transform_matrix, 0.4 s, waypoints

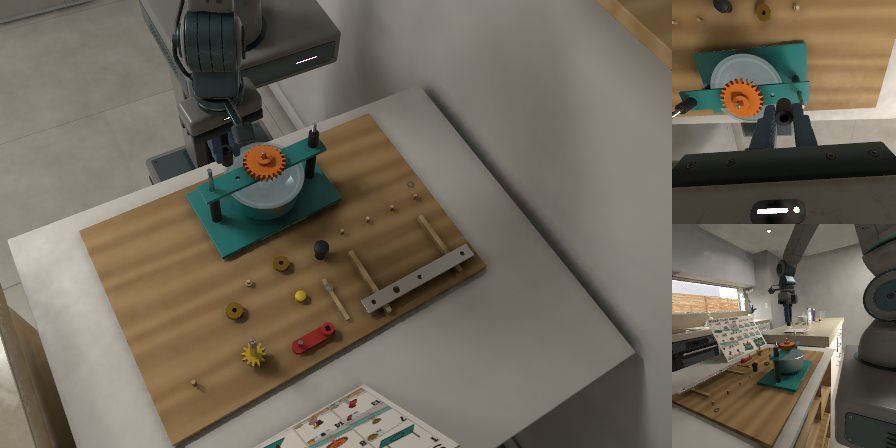R 423 -159 246, 0 0 -100, 6 -100 0, 19. Base. Camera 927 -333 954, -38 33 -87, 50 86 11
matrix: 0.998 0.055 0.003 0.423 0.055 -0.998 0.003 -0.159 0.003 -0.003 -1.000 0.246; gripper: 0.019
base: 0.000 0.000 0.000

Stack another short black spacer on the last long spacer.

matrix: 0.998 0.055 0.000 0.406 0.055 -0.998 0.000 -0.186 0.000 0.000 -1.000 0.229; gripper: 0.000
